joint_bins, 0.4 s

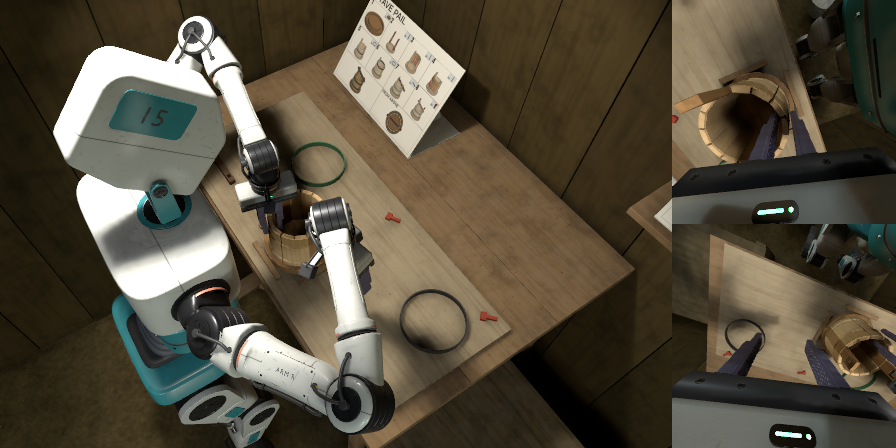R joints 131 62 -95 129 -65 96 -124, 338 -232 244, 19 3 -98, -21 98 -1, 80. L joints 121 17 -104 123 -66 73 -5, 289 30 132, 0 1 -100, -98 22 0, 25. Torso joints 379. Base. Camera 2 -705 1299, 30 47 -83, 84 -54 0

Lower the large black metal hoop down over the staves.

110 148 105 101 109 116 135 160 134 131 137 125 139 137 124 49 129 128 128 128
